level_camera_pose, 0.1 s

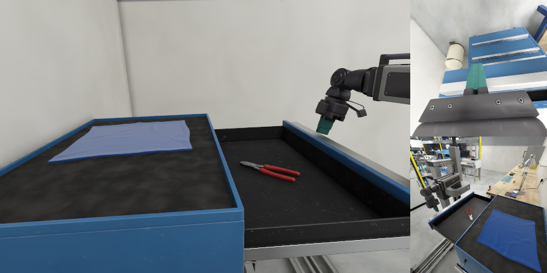R 415 237 816, -30 95 -1, 6 0 -100, 0. Base. Camera 1156, -1 29 96, 100 4 0
R604559454470595499506500400000 B500500500

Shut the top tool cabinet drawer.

R604564454469595499506500400000
